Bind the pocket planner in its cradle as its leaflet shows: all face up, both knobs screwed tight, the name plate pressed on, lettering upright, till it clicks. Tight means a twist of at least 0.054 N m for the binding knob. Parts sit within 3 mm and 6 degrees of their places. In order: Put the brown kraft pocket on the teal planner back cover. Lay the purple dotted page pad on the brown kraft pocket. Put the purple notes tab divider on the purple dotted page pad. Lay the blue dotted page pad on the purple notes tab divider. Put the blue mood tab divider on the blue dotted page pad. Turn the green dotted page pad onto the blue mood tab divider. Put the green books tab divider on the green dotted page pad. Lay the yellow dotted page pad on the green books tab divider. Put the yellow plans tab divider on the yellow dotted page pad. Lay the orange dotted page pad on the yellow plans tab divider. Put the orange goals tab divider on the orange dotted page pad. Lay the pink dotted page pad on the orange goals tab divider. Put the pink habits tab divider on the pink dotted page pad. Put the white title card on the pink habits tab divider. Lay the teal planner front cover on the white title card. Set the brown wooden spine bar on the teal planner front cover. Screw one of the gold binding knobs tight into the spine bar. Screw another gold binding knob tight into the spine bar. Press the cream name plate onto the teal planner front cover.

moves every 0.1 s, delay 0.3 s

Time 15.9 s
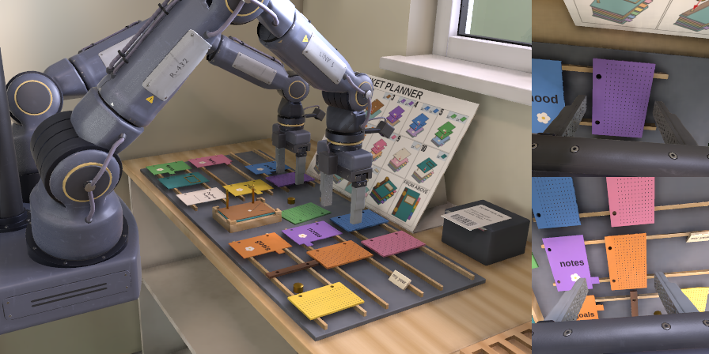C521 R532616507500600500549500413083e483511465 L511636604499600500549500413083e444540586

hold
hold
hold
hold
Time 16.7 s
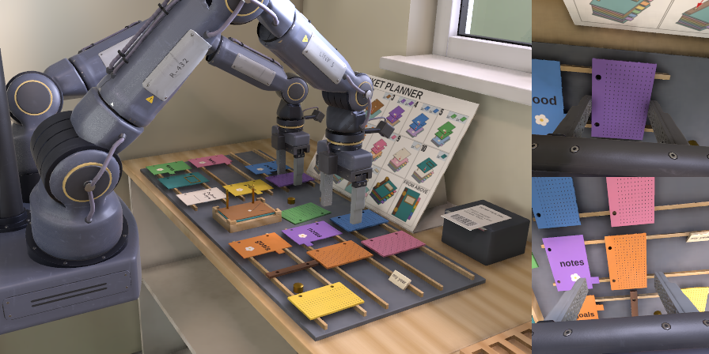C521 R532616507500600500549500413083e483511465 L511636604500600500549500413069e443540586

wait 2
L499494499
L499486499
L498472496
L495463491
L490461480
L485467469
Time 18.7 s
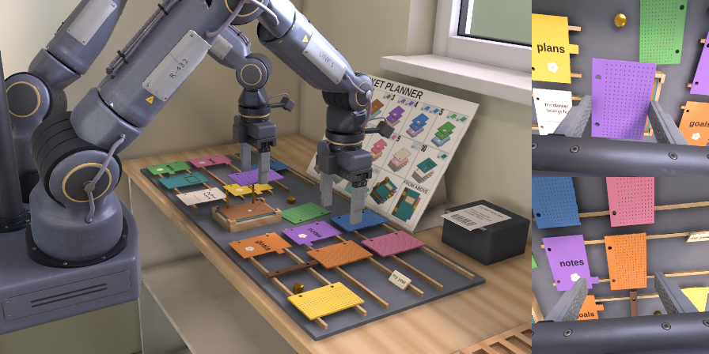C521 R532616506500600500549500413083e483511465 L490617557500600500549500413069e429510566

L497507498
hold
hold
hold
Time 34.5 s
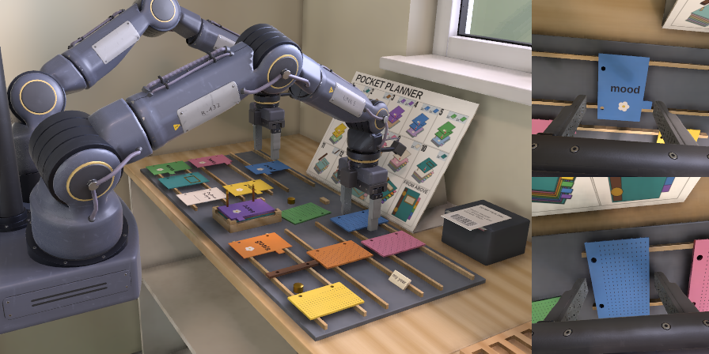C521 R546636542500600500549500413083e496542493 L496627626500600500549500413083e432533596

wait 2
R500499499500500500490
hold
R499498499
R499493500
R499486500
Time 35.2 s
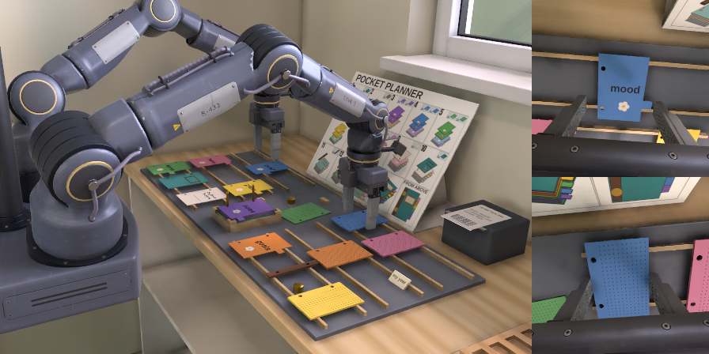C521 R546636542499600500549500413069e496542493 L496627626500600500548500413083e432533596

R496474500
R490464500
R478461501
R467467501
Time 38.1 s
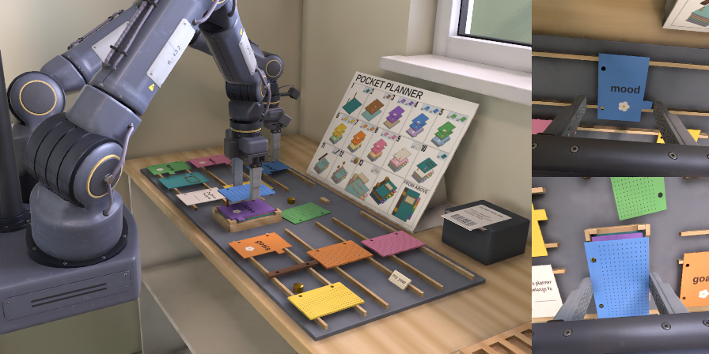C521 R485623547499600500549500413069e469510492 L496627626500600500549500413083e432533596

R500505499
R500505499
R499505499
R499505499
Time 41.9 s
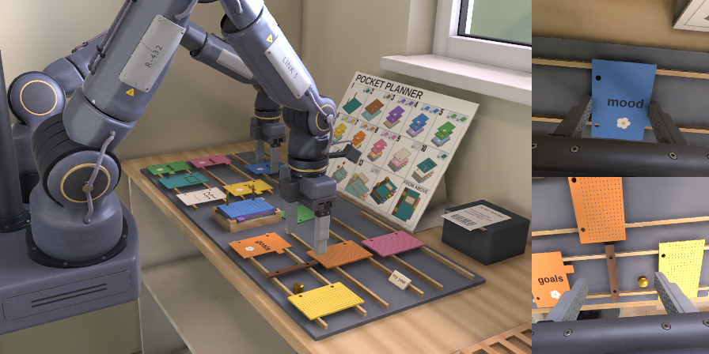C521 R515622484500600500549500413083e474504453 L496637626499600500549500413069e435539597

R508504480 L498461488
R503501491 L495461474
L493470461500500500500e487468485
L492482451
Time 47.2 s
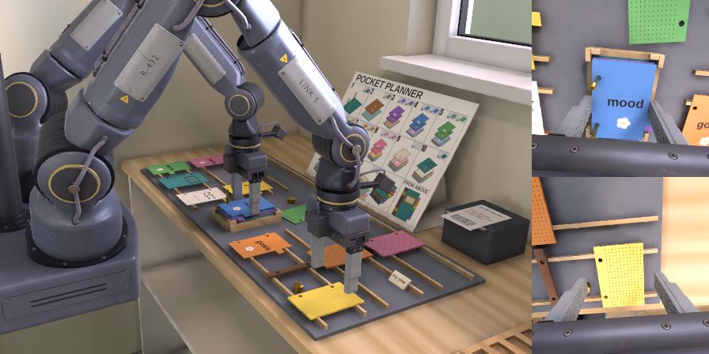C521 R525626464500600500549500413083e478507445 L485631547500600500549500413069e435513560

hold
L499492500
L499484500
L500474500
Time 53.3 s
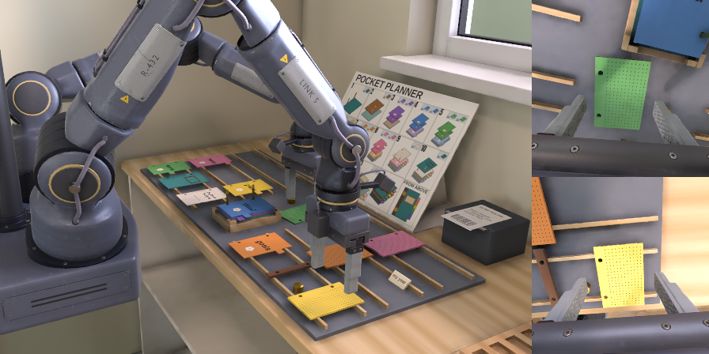C521 R525627464500600500549500413083e478507445 L517634556500600500439500579083e449546581

hold
L499500500
hold
hold
L499501500
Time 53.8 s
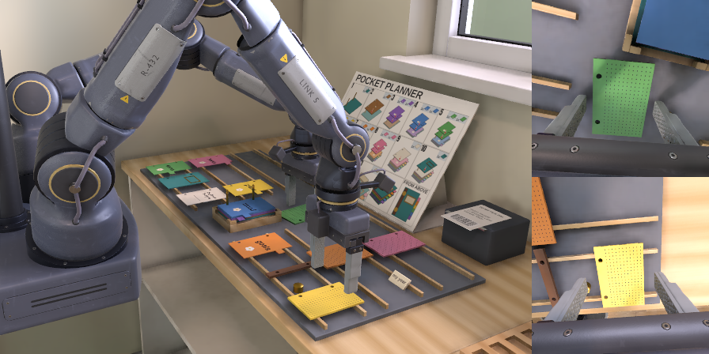C521 R525626464500600500549500413083e478507445 L517637556500600500439500579083e449547581

hold
L499502501
L499501501
L499501500
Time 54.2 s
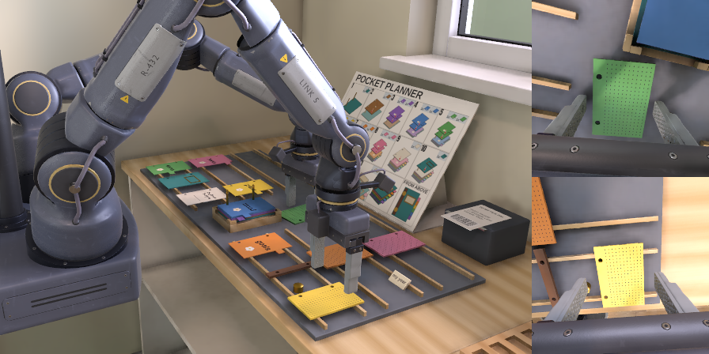C521 R525626464500600500549500413083e478507445 L517637556500600500439500579083e449548581

L499501500
hold
L498501501
hold
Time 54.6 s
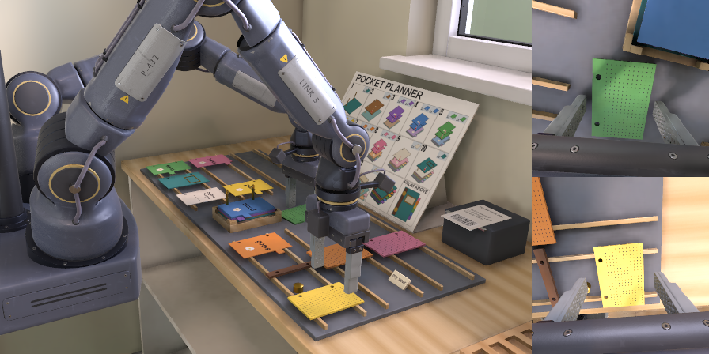C521 R525626464500600500549500413083e478507445 L518638556500600500439500579083e450548581

L499499500
hold
hold
hold
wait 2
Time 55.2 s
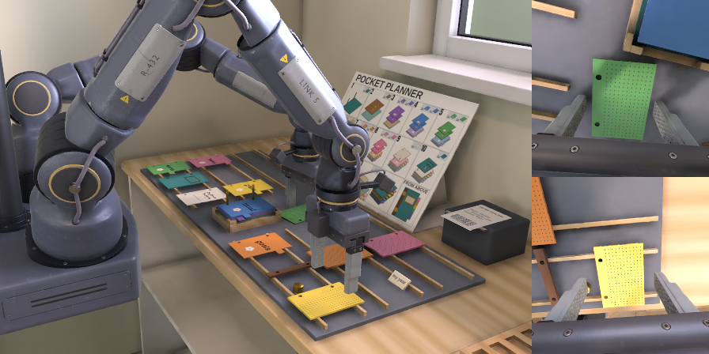C521 R525627464500600500549500413083e478507445 L518638556500600500439500579083e450548581

L498499501
L498499501499500500478
hold
L499500500500500500500
hold
L499499500
hold
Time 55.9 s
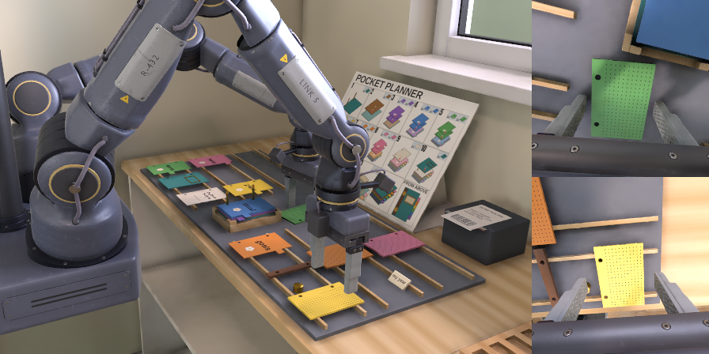C521 R525626464500600500549500413083e478507445 L517638556500600499439500579083e449548581

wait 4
L499498500
L499494500
L499487500
L498475500
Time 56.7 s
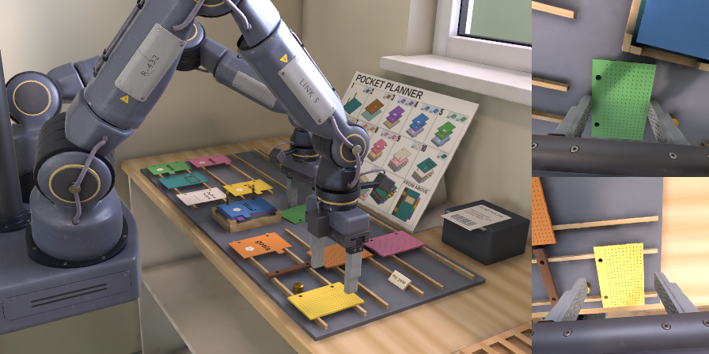C521 R525626464500600500549500413083e478507445 L517638556500600500439500579069e450548581

L496466499
L492464498
L489470497500499500500
L489479498500493500500
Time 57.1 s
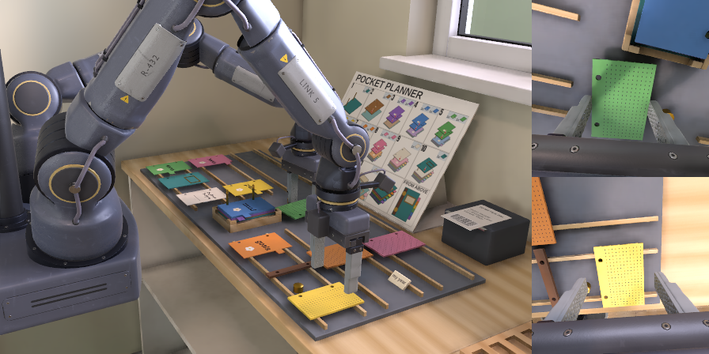C521 R525626464500600500549500413083e478507445 L517635556500600500439500579069e449546581

L491488498500486500500
L493495499500482500500
L495496500500482500500
L495497500500483500500
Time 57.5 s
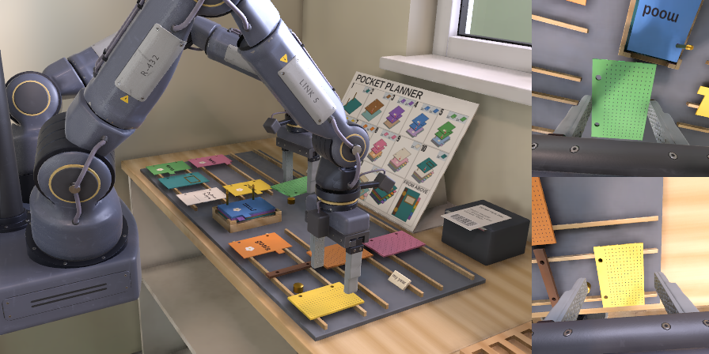C521 R525626464500600500549500413083e478507445 L515622555500600500438500579069e444537582

L495496499500483500500
L495497499500483500500
L495497499500483500500
L494497499499483500500
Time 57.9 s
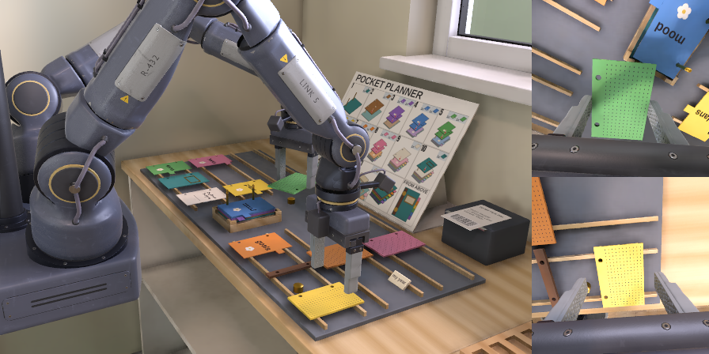C521 R525626464500600500549500413083e478507445 L512619555500600500419500559069e443534581

L494497499500483500500
L494498499500482500500
L494498498500483500500
L494497499500483500500
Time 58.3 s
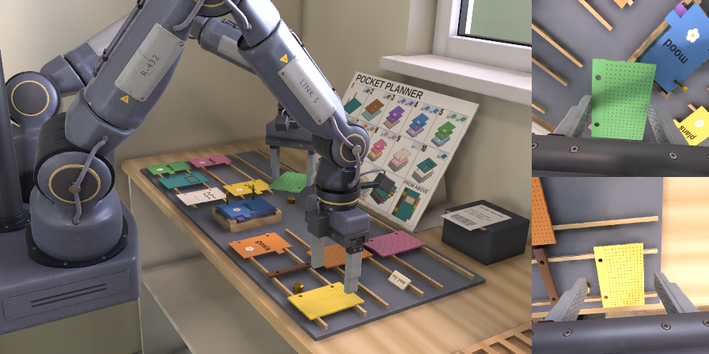C521 R525626464500600500549500413083e478507445 L510618554500600500407500537069e442531580

L494497499500483500500
L493498499500483500500e498497500
L493499499500483500500
L494498499500483500500
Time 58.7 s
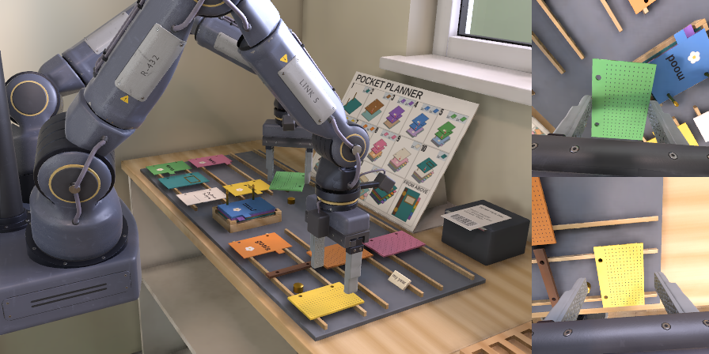C521 R525626464500600500549500413083e478507445 L508618554500600500401500513069e440528579

L493498498500482500500
L493498498500483500500
L493499499500483500500
L493499499500483500500
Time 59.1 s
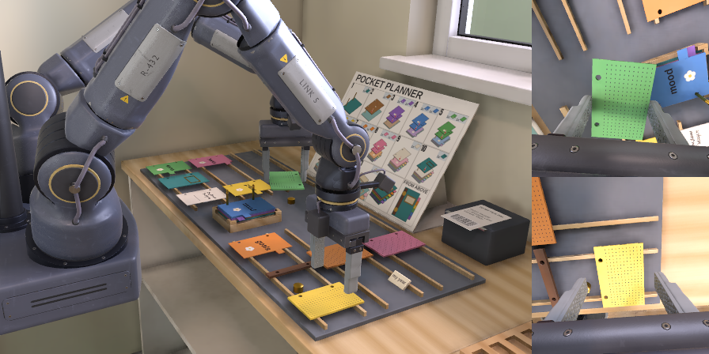C521 R525626464500600500549500413083e478507445 L506617553500600500401500488069e439526578

L492499498500483500500
L492499498500483500500
L492499499500483500500
L493499499500482500500
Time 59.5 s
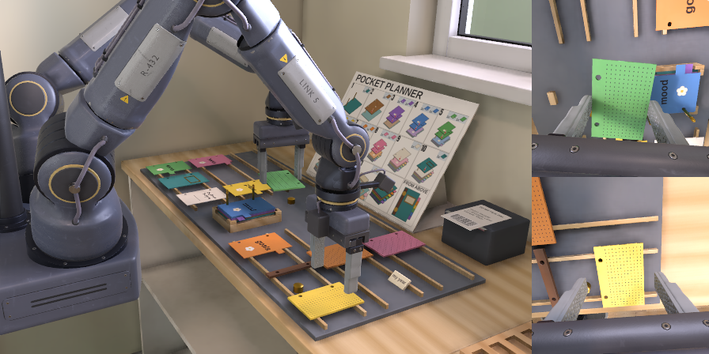C521 R525626464500600500549500413083e478507445 L504617552500600500407500464069e438523577

L492499498500482500500
L492499498500482500500
L492499499500483500500
L493499498500483500500
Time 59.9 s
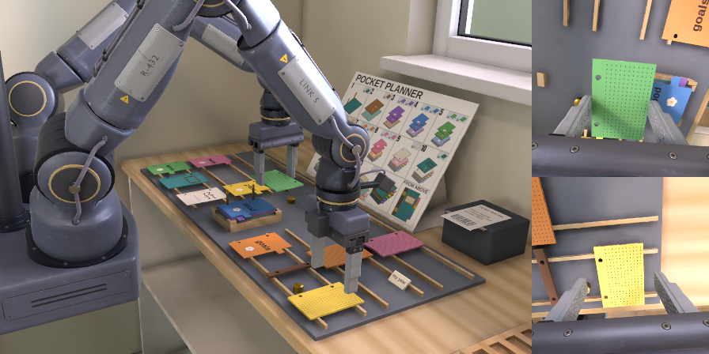C521 R525626464500600500549500413083e478507445 L501617552500600500419500442069e436521575

L492500498500483500500
L492500498500483500500
L492499499500483499500
L493499499500482499500
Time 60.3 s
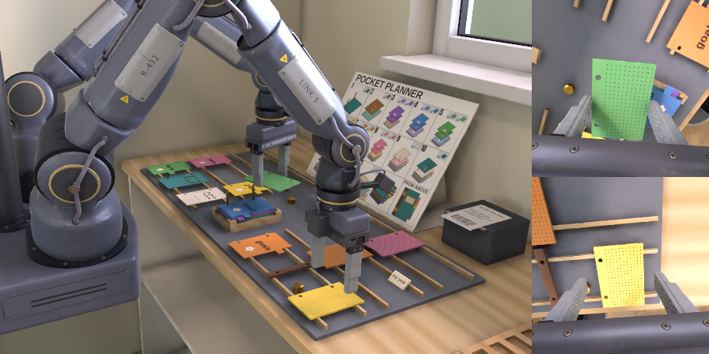C521 R525626464500600500549500413083e478507445 L498617551500600500436500423069e435518573

L492499499500482500500
L492499498500482500500
L492499498500483500500
L493499499500483500500
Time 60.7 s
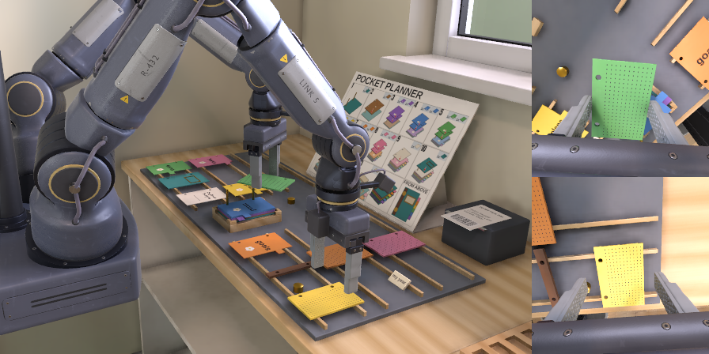C521 R525626464500600500549500413083e478507445 L495617550500600500458500409069e433515571

L493500499500483500500
L492499498500482500500
L492499498500483500500
L492499498500483500500
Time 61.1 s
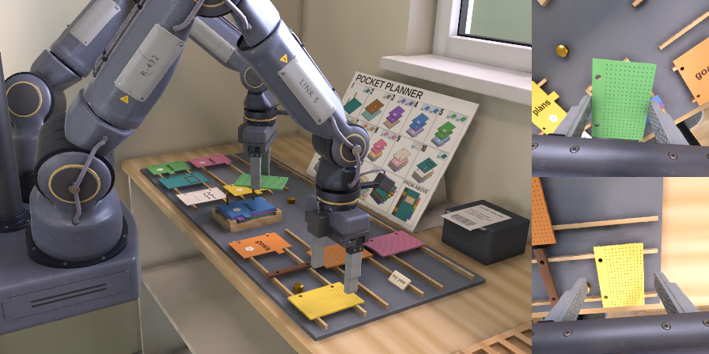C521 R525626464500600500549500413083e478507445 L493617549500600500482500402069e432513569

L492499499500482500500
L492499499500482500500
L492500498500482500500
L493500498500483500500
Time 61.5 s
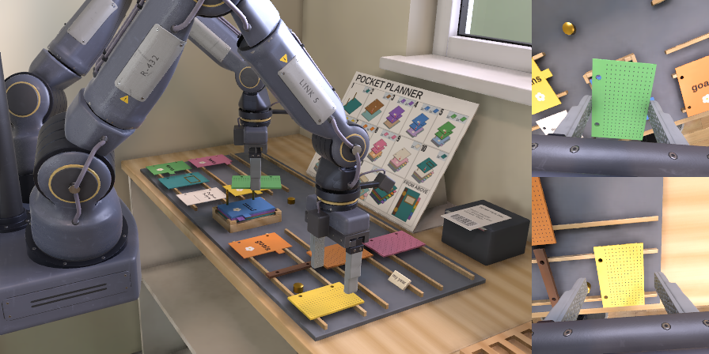C521 R525626464500600500549500413083e478507445 L490617548500600500507500400069e430511566

L494500499500483500500
L494501499500484500500
L494503499500486500500
L496506499
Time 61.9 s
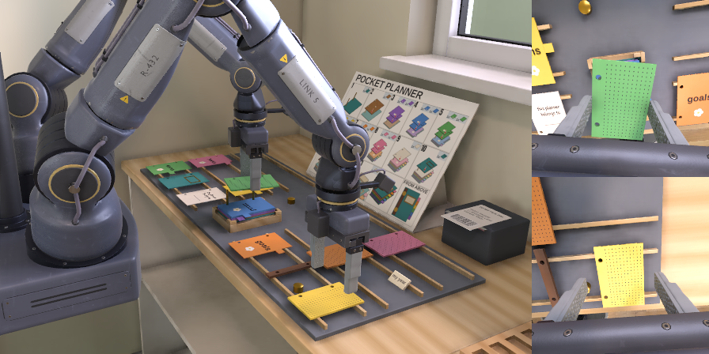C521 R525626464500600500549500413083e478507445 L487617548500600500532501405069e429509563

L496508500500497499500
L497506501
hold
hold
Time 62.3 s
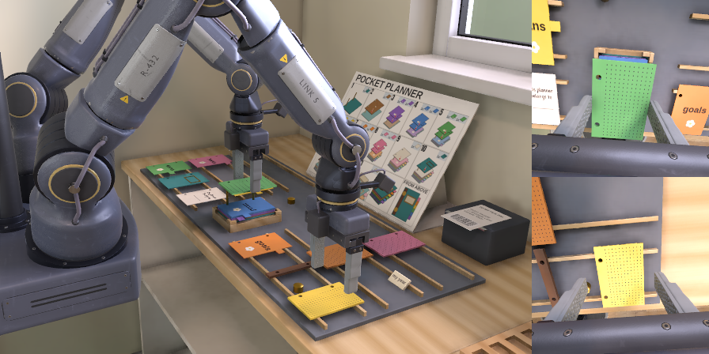C521 R525626464500600500549500413083e478507445 L486619547500600500549501413069e429508561

hold
L499500500
L499501499
L498503499
L498503499
L498504500499500500500e504504505
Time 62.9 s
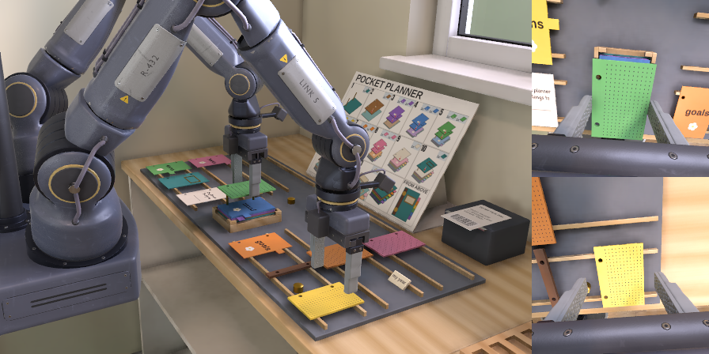C521 R525626464500600500549500413083e478507445 L485620547500600500550500413069e429508561

L499504500e504504505
L499505501e504504503
L499504500500500500500e504504500
L499504500
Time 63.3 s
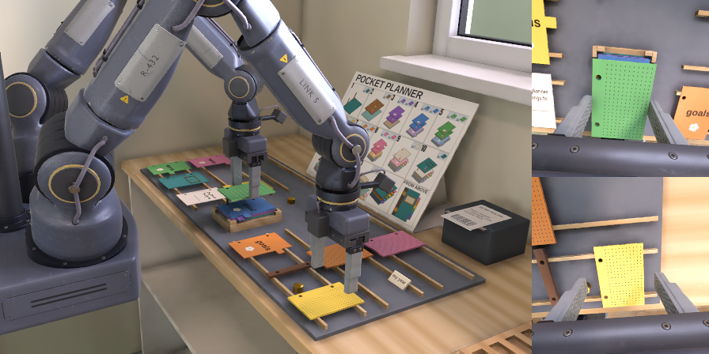C521 R525626464500600500549500413083e478507445 L485622547500600500549500413069e430509561

L499504500
L499505500
L499505500
L499505500
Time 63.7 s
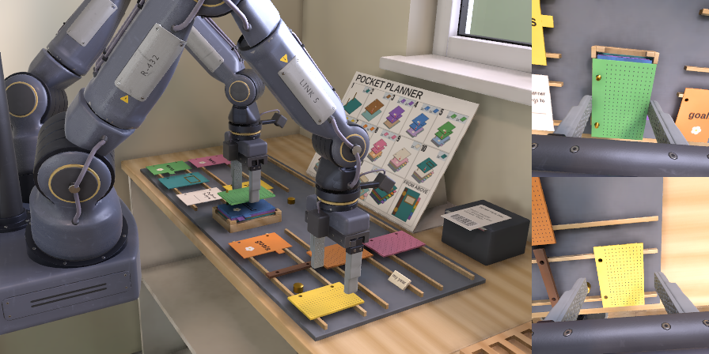C521 R525627464500600500549500413083e478507445 L485624547500600500550500413069e431510562

L499505501
L499505501
L499505501
L498505500500500500514
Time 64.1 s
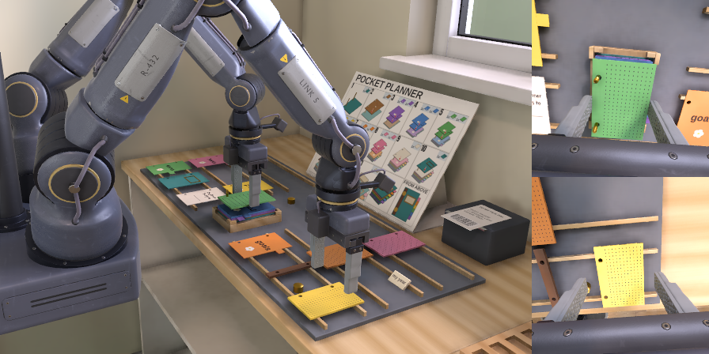C521 R525626464500600500549500413083e478507445 L485626547500600500550500413069e433511562

L498504500500500500510
L499503500
hold
hold
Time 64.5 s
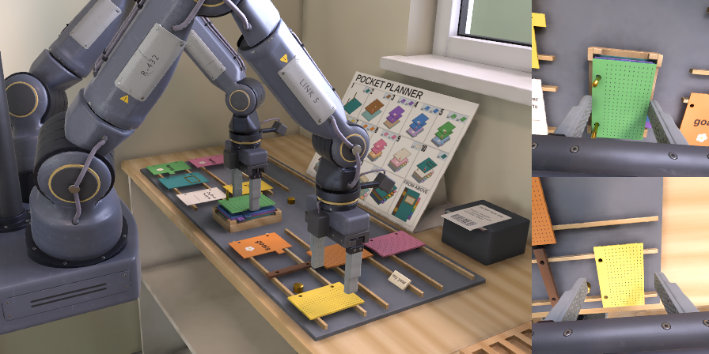C521 R525626464500600500549500413083e478507445 L485629547500600500550500413069e434512562

hold
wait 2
L499493500
L498485501
L497474503
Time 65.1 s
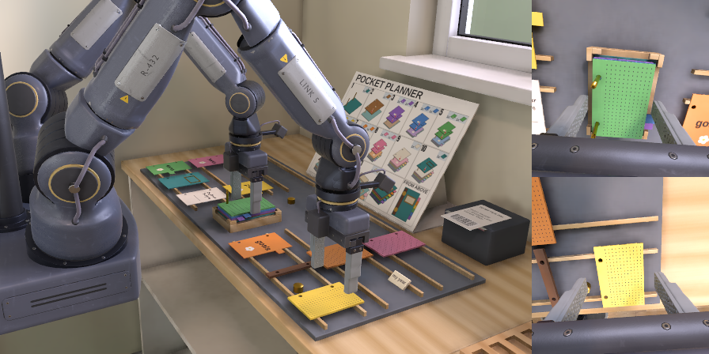C521 R525626464500600500549500413083e478507445 L485630547500600500550500413079e435513561

L494469507500500500504
L487474517
L479485529
L473494540
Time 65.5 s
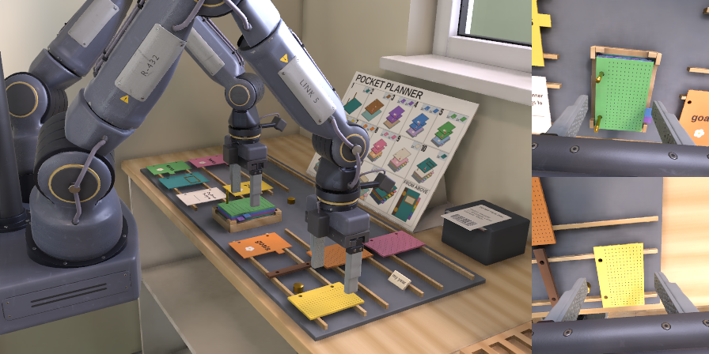C521 R525627464500600500549500413083e478507445 L485624547500600500550500413079e431510562

L469498546
L467500548
L467500549
L468501548
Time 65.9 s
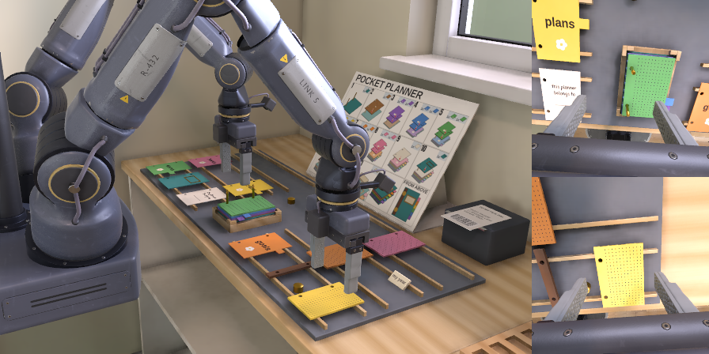C521 R525627464500600500549500413083e478507445 L478617558500600500550500413083e421504568

L468502548
L467504547
L467506547
L467509548
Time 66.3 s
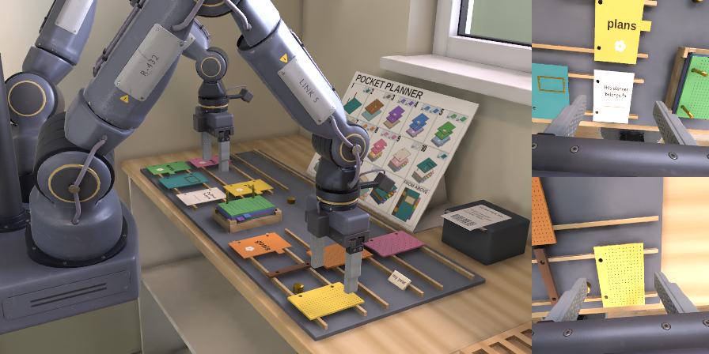C521 R524626464500600500549500413083e478507445 L465617578500600500550500413083e410502577

L469510546
L469510546
L469510545
L470511544
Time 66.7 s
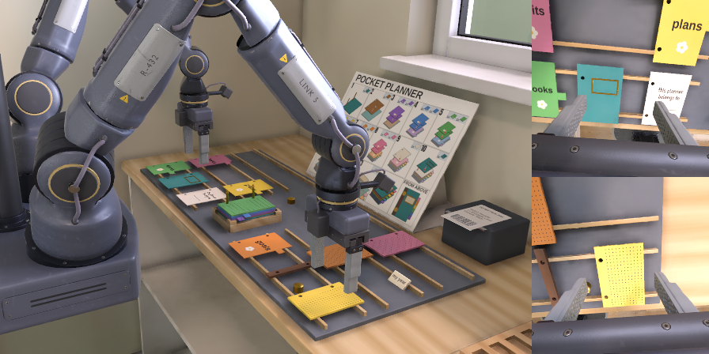C521 R524626464500600500549500413083e478507445 L451620598500600499550500413083e401502585

L473510539
L480507528
L487504519
L494501508
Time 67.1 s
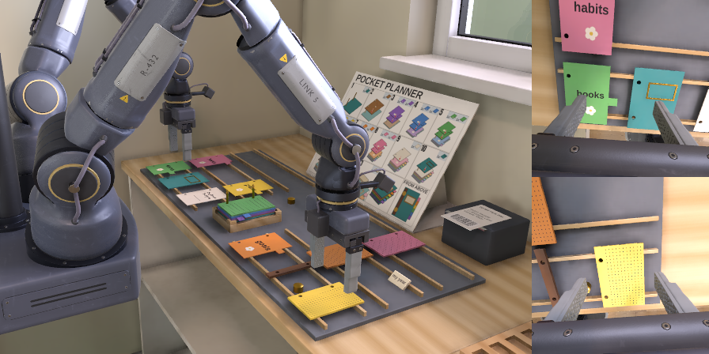C521 R524626464500600500549500413083e478507445 L440624614500600499550500413083e396505592

hold
L499499500
L499499500500501500500
hold
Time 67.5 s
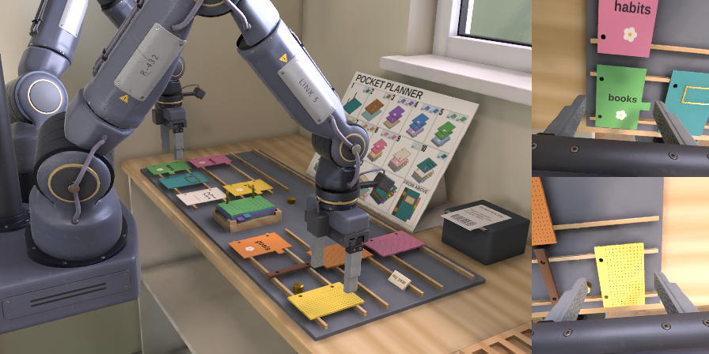C521 R524626464500600500549500413083e478507445 L433627625500600499550500413083e394507595

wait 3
L500499499
hold
hold
L499500499
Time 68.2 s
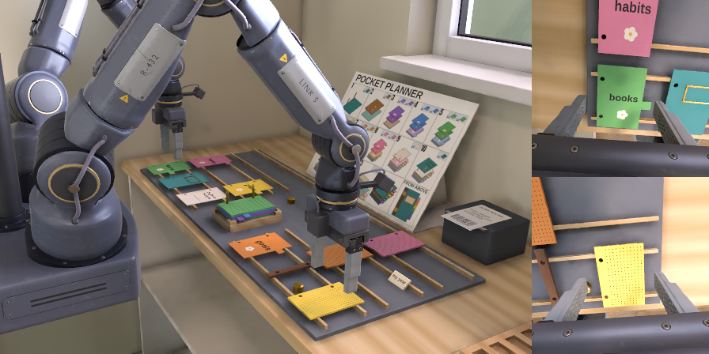C521 R524626464500600500549500413083e478507445 L433627625500600500549500413083e394507595

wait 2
L499505500
L499511500
L499517500
L499519500
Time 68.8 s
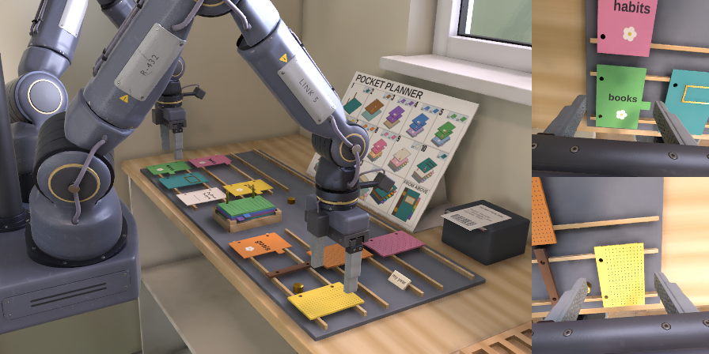C521 R524626464500600500549500413083e478507445 L433627625500600500549500413083e394507595

L499517500
L499513500
hold
L500502499
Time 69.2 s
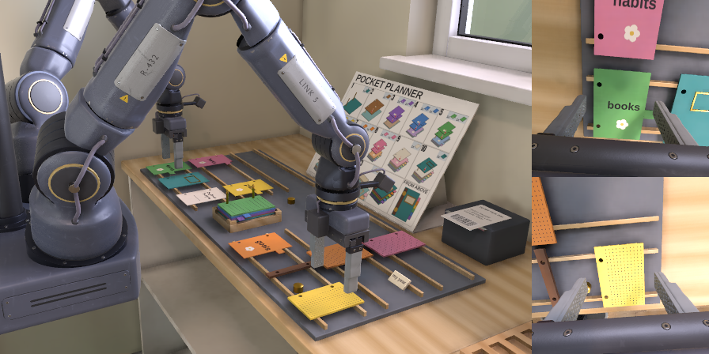C521 R524626464500600500549500413083e478507445 L433634625499600499549500413083e397510598

hold
L499499499500500500478
L499499500
hold
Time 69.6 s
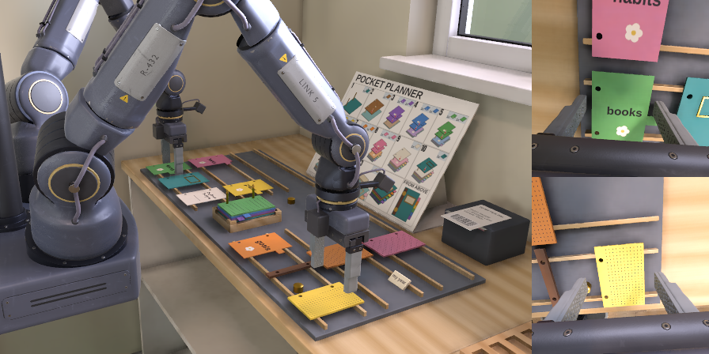C521 R524626464500600500549500413083e478507445 L433637625500600499549500413083e399512600

hold
hold
hold
hold
hold
